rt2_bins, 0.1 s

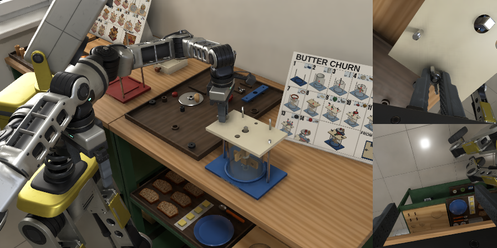R 250 -198 332, 0 0 -100, -91 41 0, 110. L 408 281 180, 0 0 -100, 1 -100 0, 15. Base. Camera 756 -806 970, -33 75 -58, 93 35 -7

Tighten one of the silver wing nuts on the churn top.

0 128 128 128 128 128 128 0 128 128 128 128 128 158 244 128 128 128
